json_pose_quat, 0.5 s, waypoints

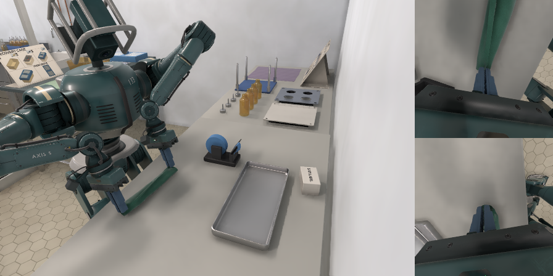R 355 -207 910, 29 6 -95, -94 -17 -30, 4. L 303 35 908, 29 5 -96, -94 -17 -29, 2. Base. Camera 933 -485 1440, -57 67 -48, 77 63 -5
{"right": {"position": [0.355, -0.207, 0.910], "rotation": [0.116, -0.759, 0.634, -0.096], "gripper": 0.004}, "left": {"position": [0.303, 0.035, 0.908], "rotation": [0.111, -0.759, 0.634, -0.096], "gripper": 0.002}, "base": [0.000, 0.000, 0.000]}

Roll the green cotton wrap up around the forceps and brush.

{"right": {"position": [0.352, -0.208, 0.911], "gripper": 0.010}, "left": {"gripper": 0.004}}
